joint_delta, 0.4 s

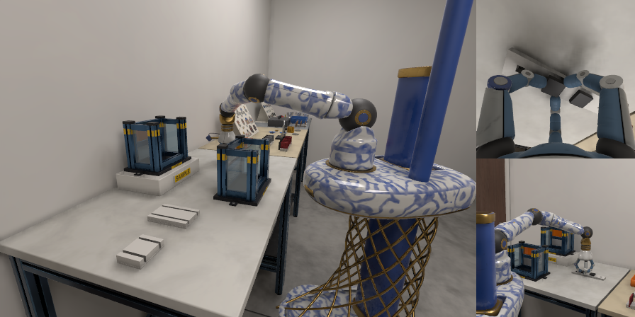R joints 19 73 -64 75 65 70 34, 416 -442 12, 0 0 -100, -50 -87 0, 31, tips 0 -23 132, 20 11 132, -21 12 133. Torso joints 593. Base. Camera 603 699 355, -20 -94 -28, -98 20 1

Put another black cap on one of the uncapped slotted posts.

R500496498500497503501485t500511495i481490488m519491488 B500500500
